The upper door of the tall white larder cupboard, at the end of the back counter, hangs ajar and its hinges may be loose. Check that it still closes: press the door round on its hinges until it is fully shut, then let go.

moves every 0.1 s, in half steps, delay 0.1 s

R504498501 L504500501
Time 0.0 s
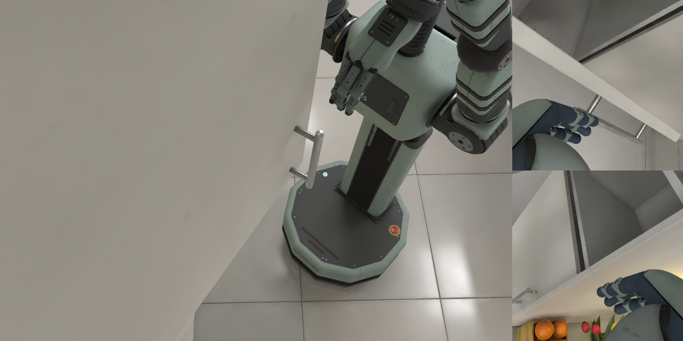C563 R476639418500600500430500429081t513490603i518589604m503590605r489590602e527655453 L535639358500600500570500571081t513510603i518411604m503411605r489410602e593656388

L508500496500502500500
R503500502 L511502488500504500500e511498478
L517504477499508502500e521498468
L520508465500512503500e528496468
L525514456502516504500e535496466
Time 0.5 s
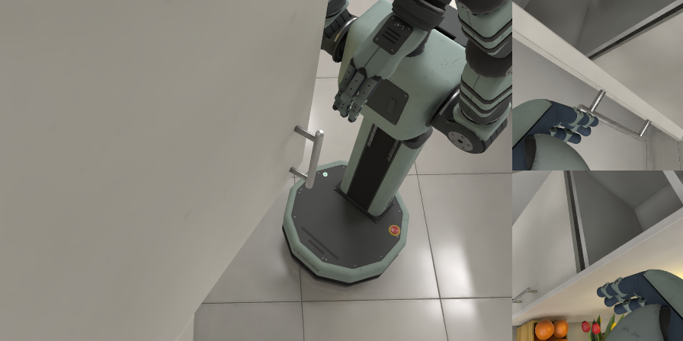C563 R476639419500600500430500429081t513490603i518589604m503590605r489590602e527655453 L536640355500600499573501568081t513510603i518411604m503411605r489410602e596655385

L523520448501520506500e538498461
L520524445500524507500e537502460
L513530448500526507500
L507532450498526509500
L501532454499526512500
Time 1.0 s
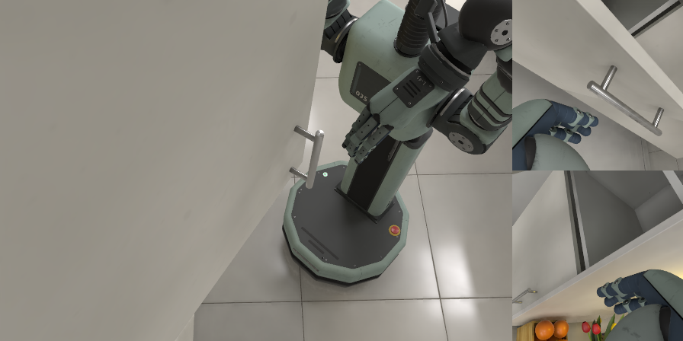C563 R476639418500600500430500429081t513490603i518589604m503590605r489590602e527655453 L540647340494600500586505551081t513510603i518411604m503411605r489410602e607655375

L499534457499526512500
L495536459498526513500
L490536463498526516500
L486536468498526516500
L483536473499524519500
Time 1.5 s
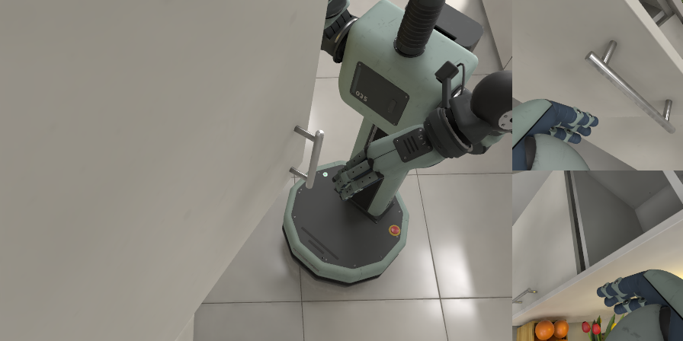C563 R476639418500600500430500429081t513490603i518589604m503590605r489590602e527655453 L538656328481598502595517528081t513510603i518411604m503411605r489410602e612657367

L482538477497524520500
L483536480498522523500
L480534483497520525500
L479534487495518526500
L479534492497518528500
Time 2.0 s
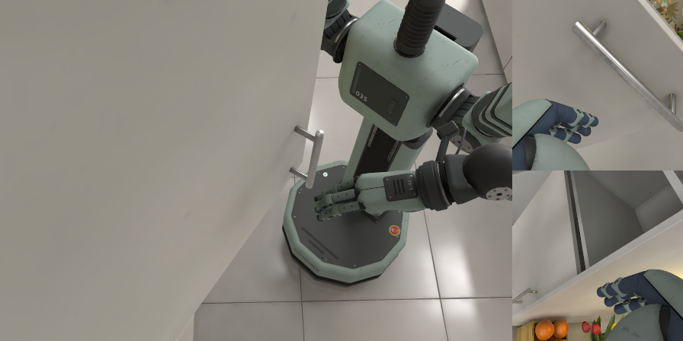C563 R476639418500600500430500429081t513490603i518589604m503590605r489590602e527655453 L532667322462592505592538507081t513510603i518411604m503411605r489410602e613658364

L478534493499516529500
L479532495498512530500
L479528502496510532500
L477526508498508533500
L476526512498506533500
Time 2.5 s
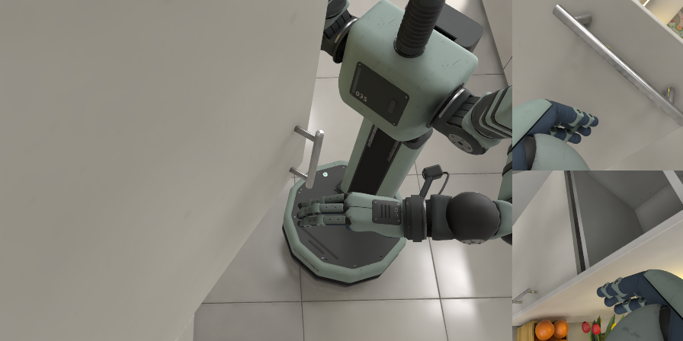C563 R476639418500600500430500429081t513490603i518589604m503590605r489590602e527655453 L524675320438578510578563494081t513510603i518411604m503410605r489410602e613659362

L476524512498504533500
R500500503 L479520512500500530500e487506488
L485516514501498526500
L489510515500498520500
L492506514499498514500
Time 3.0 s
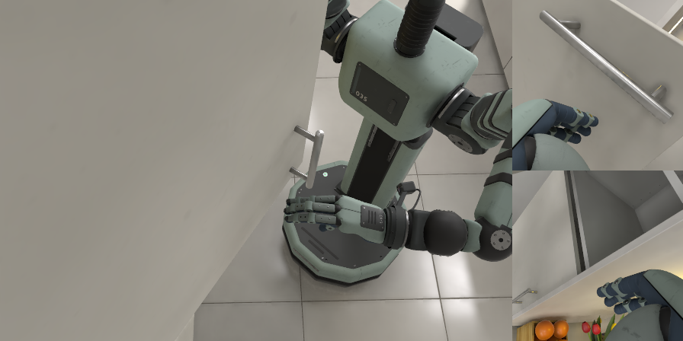C563 R476639418500600500430500429081t513490603i518589604m503590605r489590602e527655453 L518681323419557510557582493081t513510603i518411604m503410605r489410602e611660360

L495504511500498507500
L498502506500500503500
hold
hold
hold
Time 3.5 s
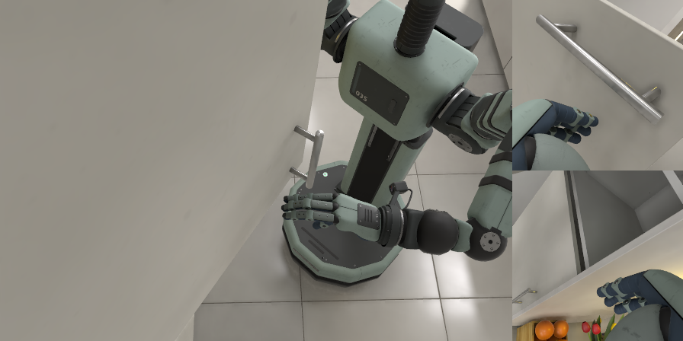C563 R476639418500600500430500429081t513490603i518589604m503590605r489590602e527655453 L517681324416553510553585494081t513510603i518411604m503410605r489410602e611661359

L502498504
hold
L504496508
hold
hold
L500498503
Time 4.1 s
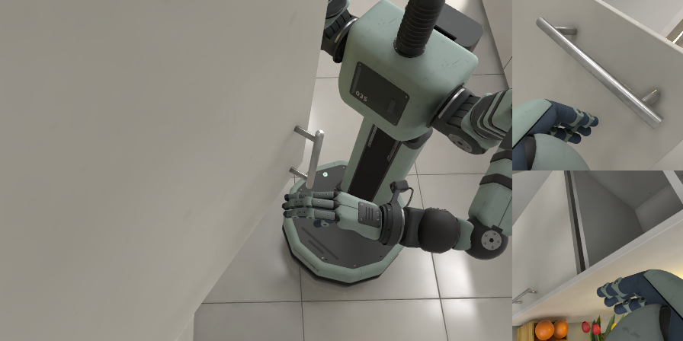C563 R476639418500600500430500429081t513490603i518589604m503590605r489590602e527655453 L517681325416553510553585494081t513510603i518411604m503410605r489410602e611660360

hold
hold
L498500506
L496500509
L492500511
L488498513
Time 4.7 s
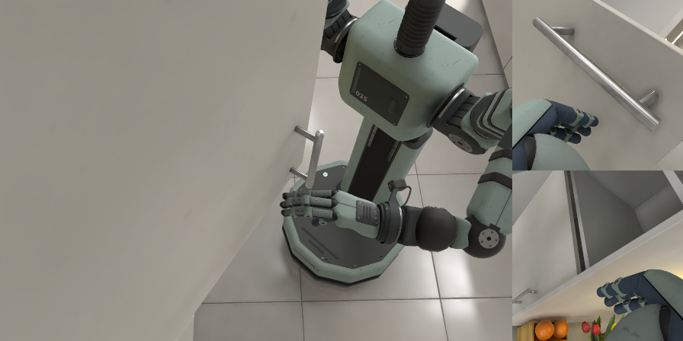C563 R476639418500600500430500429081t513490603i518589604m503590605r489590602e527655453 L516681326416553510553585494081t513510603i518411604m503410605r489410602e611660360

L486500512
L486500512
L486500512
L489498512
L489498512
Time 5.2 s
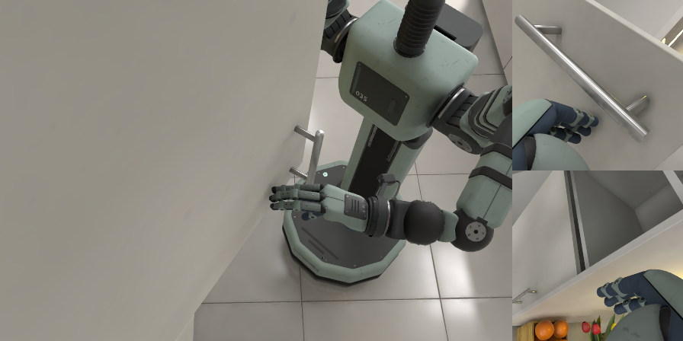C563 R476639418500600500430500429081t513490603i518589604m503590605r489590602e527655453 L512681328416553510553585494081t513510603i518411604m503410605r489410602e608660361

L487498515499498502500
L483500517
L481500519500498500500
L479498522500496500500
L478498523499496502500
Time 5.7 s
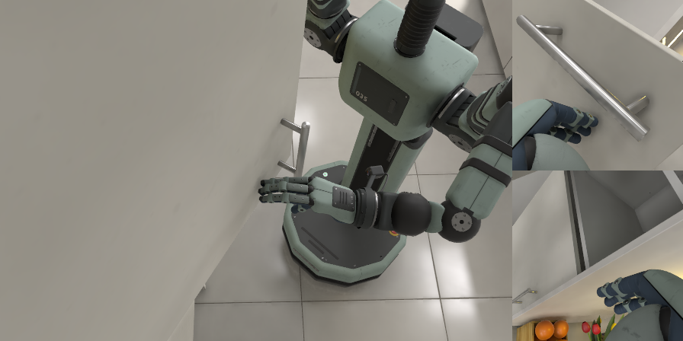C563 R476639418500600500430500429081t513490603i518589604m503590605r489590602e527655453 L507681332415553508552585495081t513510603i517411604m503410605r489410602e605659364

L475500521
L471502519500496503500
L470502518
L471502519500496500500
L471500519499496502500
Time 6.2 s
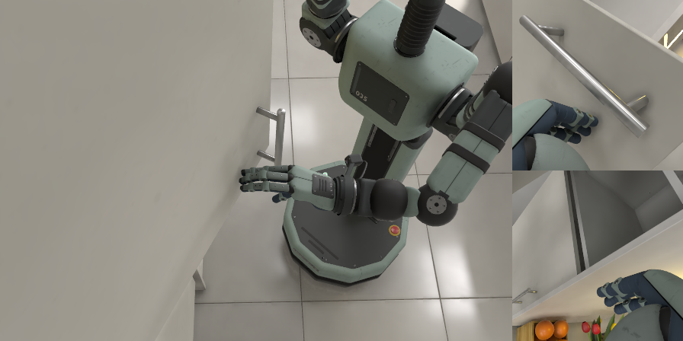C563 R476639418500600500430500429081t513490603i518589604m503590605r489590602e527655453 L499682337414551506551586497081t513510603i518411604m503410605r489410602e601658368

L470498520499496502500
L470498518
L470498518500496503500
L470498518500496503500
L470498520499496502500
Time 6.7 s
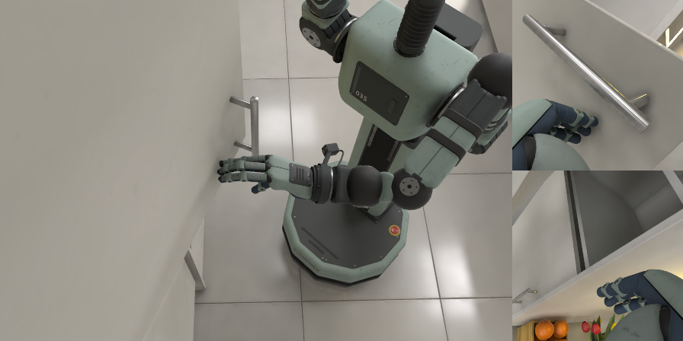C563 R476639418500600500430500429081t513490603i518589604m503590605r489590602e527655453 L490682341413550503550587499081t513510603i517411604m503410605r489410602e595658372

L471498519
L471498519500496500500
L471498516502496501500
L471496516500496503500
L469498515499496502500
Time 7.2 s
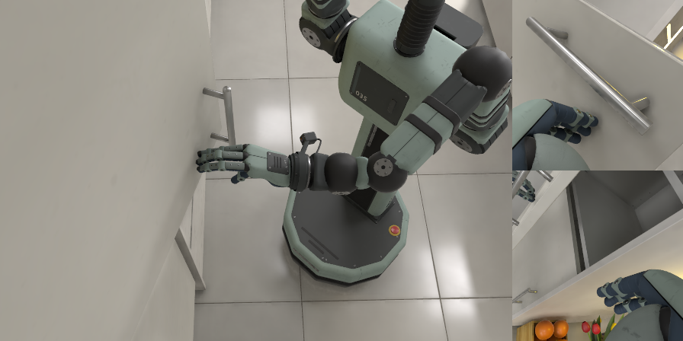C563 R476639418500600500430500429081t513490603i518589604m503590605r489590602e527655453 L482681345413549500549587500081t513510603i518411604m503410605r489410602e590659376

L468500514499496502500
L468500514499496502500
L467500511499496502500
L467500511500496503500e483512490
L470500510e486512485
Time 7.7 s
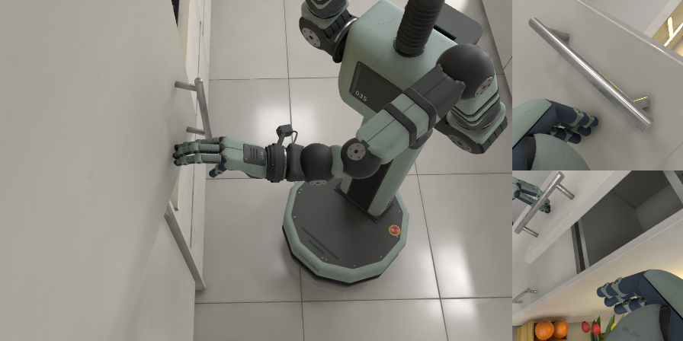C563 R476639418500600500430500429081t513490603i518589604m503590605r489590602e527655453 L472682349412548496548588501081t513510603i518411604m503410605r489410602e584661379

L471500509499496502500e485512487
L468500509499496502500e483512485
L468498509499496502500e479514487
L468500509500496503500
L468502509
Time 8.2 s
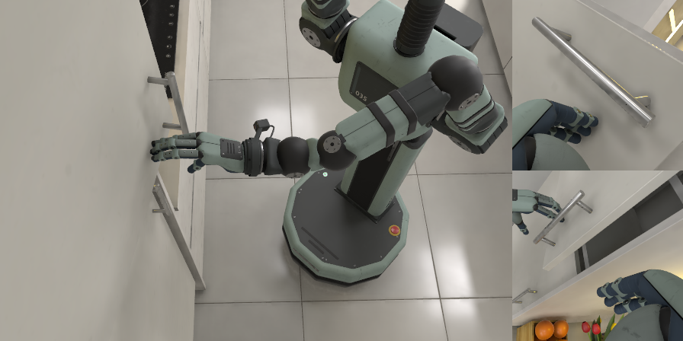C563 R476639418500600500430500429081t513490603i518589604m503590605r489590602e527655453 L462682351412546493546589503081t513510603i518411604m503410605r489410602e580664376

L468500509500496500500e478520486
L470498508500496500500e479520485
L473496503499496502500
L478498503
L481498506500498503500
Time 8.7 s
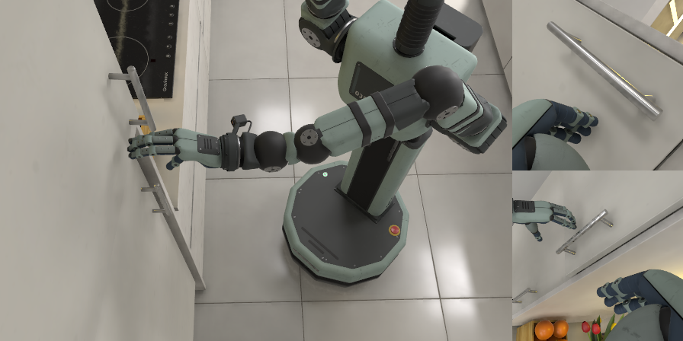C563 R476639418500600500430500429081t513490603i518589604m503590605r489590602e527655453 L453682352412546491546589504081t513510603i518411604m503410605r489410602e574669374

L481496506
L484496505499498502500e483516493
L486498505e487516488
L489498502502498501500e487516488
L490500500502498501500e488514493
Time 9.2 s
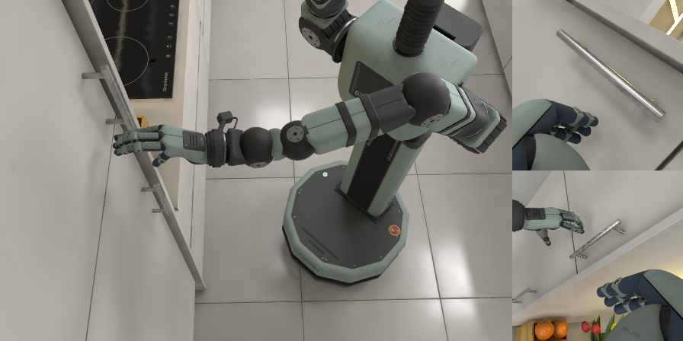C563 R476639419500600500430500429081t513490603i518589604m503590605r489590602e527655453 L447682354411545489545589505081t513510603i518411604m503410605r489410602e570672373

L493498500499498502500e488512496
hold
hold
L504498501
hold
hold
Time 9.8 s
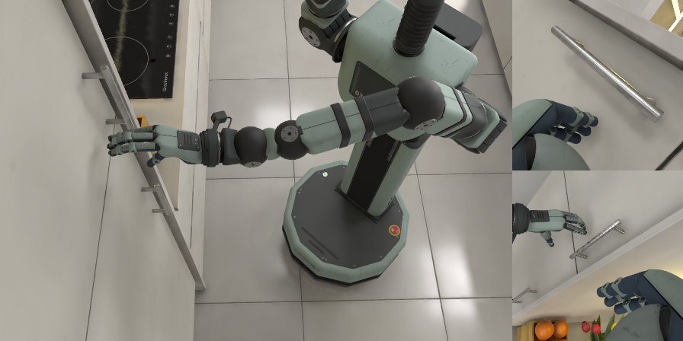C563 R476639419500600500430500429081t513490603i518589604m503590605r489590602e527654453 L445682353411544488544590505081t513510603i518411604m503410605r489410602e568674373

hold
hold
L507498498
hold
L507498498
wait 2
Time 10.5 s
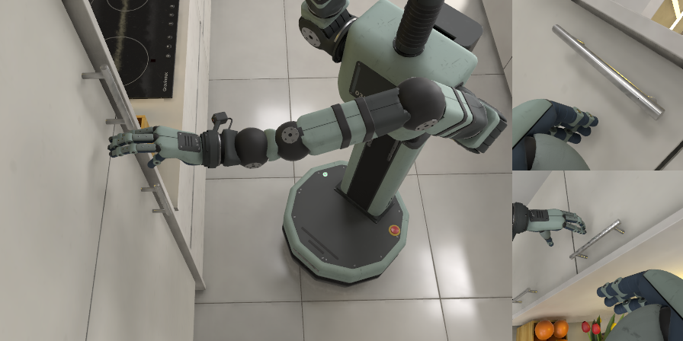C563 R476639419500600500430500429081t513490603i518589604m503590605r489590602e527654453 L446682353411544488544590505081t513510603i518411604m503410605r489410602e568674372

L497498500
L493498500
L490500500
L490500500
L492498501
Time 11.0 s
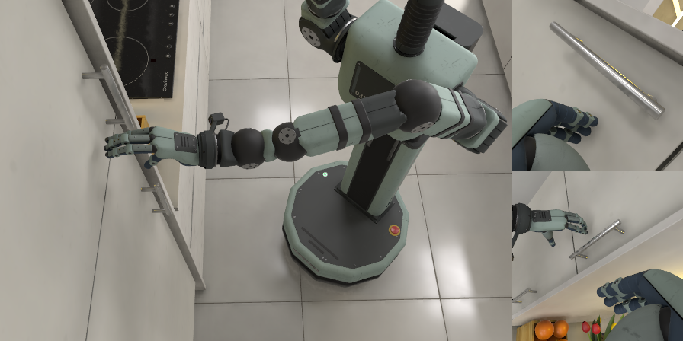C563 R476639419500600500430500429081t513490603i518589604m503590605r489590602e527654453 L444682353411544488544590505081t513510603i518411604m503410605r489410602e566676372

L494500501
L497498500e492516487
L497496500e493516485
L500498497
L500500500
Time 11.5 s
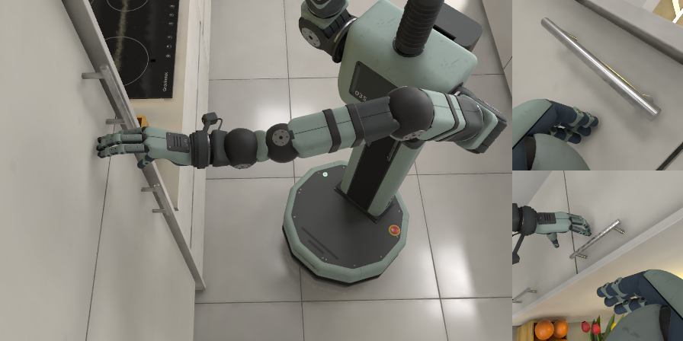C563 R476639419500600500430500429081t513490603i518589604m503590605r489590602e527655453 L441682353411544488544590505081t513510603i518411604m503410605r489410602e564679371

L500500500
hold
hold
hold
L512502501m500498500
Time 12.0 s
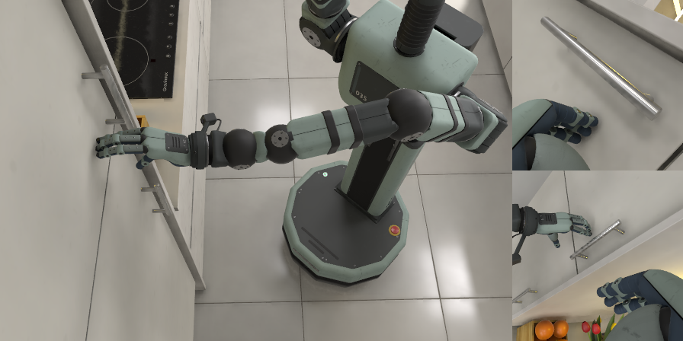C563 R476639419500600500430500429081t513490603i518589604m503590605r489590602e527655453 L440682353411544488543590505081t513510603i518411604m504411605r489410602e563680370

L522502501
L536496502m500499500
L548496503m500501500
L560498502m500501500
L569500501
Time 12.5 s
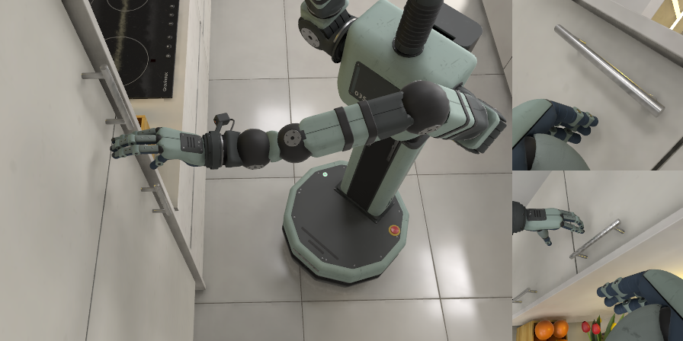C563 R476639419500600500430500429081t513490603i518589604m503590605r489590602e527655453 L448682353411544488544590505081t513510603i518411604m503410605r489410602e569674370

L572500500
L570500502
L570500502
L572500503
L572498503
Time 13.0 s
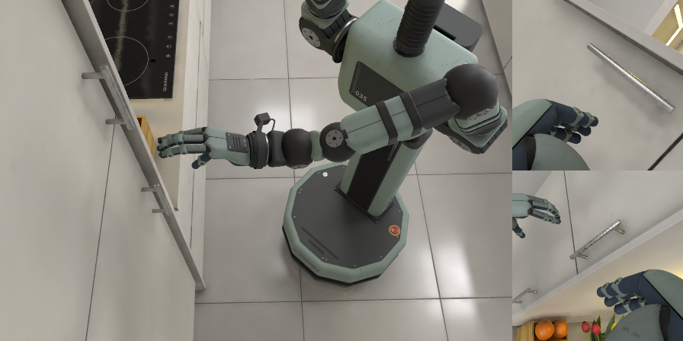C563 R476639418500600500430500429081t513490603i518589604m503590605r489590602e527655453 L467683353411544488544590505081t513510603i518411604m503410605r489410602e585663370

L573496502
L573496502
L570496499e564490480
L567498500e570500459
L567500500e573510452
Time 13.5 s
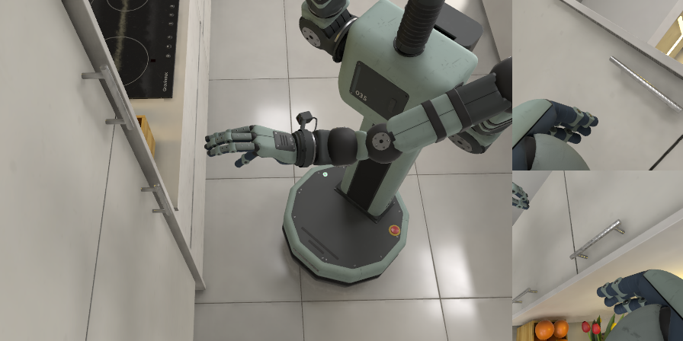C563 R476639419500600500430500429081t513490603i518589604m503590605r489590602e527655453 L487682353411544488544590505081t513510603i518411604m503410605r489410602e602657369

L567498500e575516451
L566496501e575522451
L559498501e566524457
L547498500e552526466
L533498502e538522476
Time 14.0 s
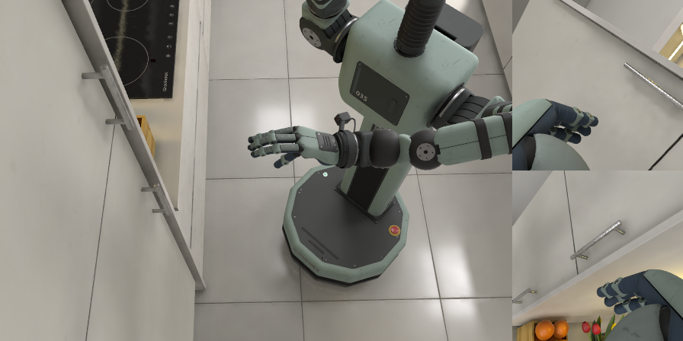C563 R476639418500600500430500429081t513490603i518589604m503590605r489590602e527654453 L504682352411544488544590505081t513510603i518411604m503410605r489410602e623662357

L522498504e525514483
L511498505e512506491
hold
hold
hold
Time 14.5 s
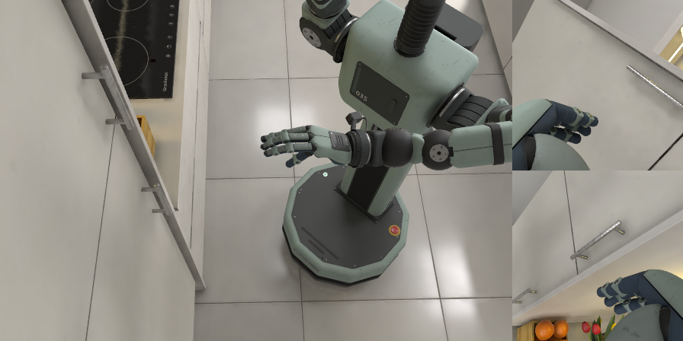C563 R476639418500600500430500429081t513490603i518589604m503590605r489590602e527654453 L508682353411544488544590505081t513510603i518411604m503410605r489410602e629665353

hold
hold
hold
L500498503
hold
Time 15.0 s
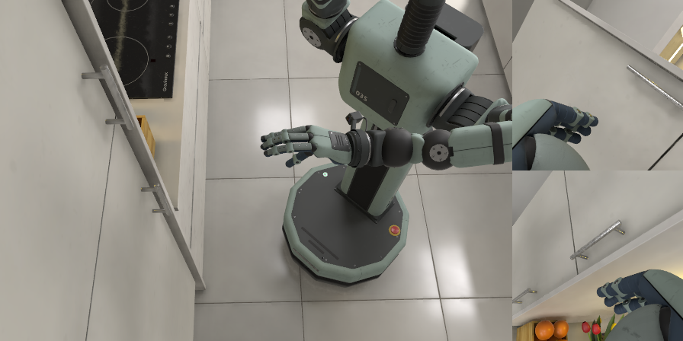C563 R476639418500600500430500429081t513490603i518589604m503590605r489590602e527654453 L508682353411544488544590505081t513510603i518411604m503410605r489410602e629665353

hold
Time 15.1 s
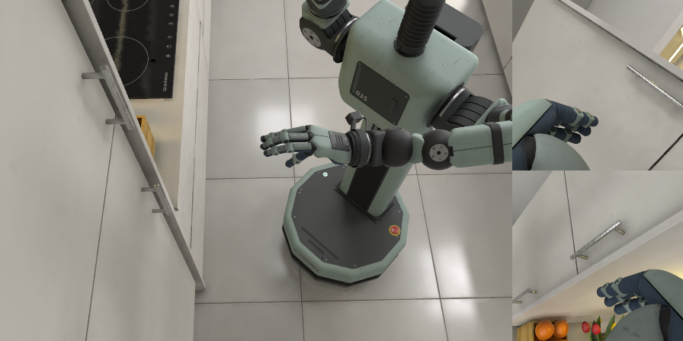C563 R476639418500600500430500429081t513490603i518589604m503590605r489590602e527654453 L507682353411544488544590505081t513510603i518411604m503410605r489410602e629665353

hold
hold
hold
hold
hold
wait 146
done
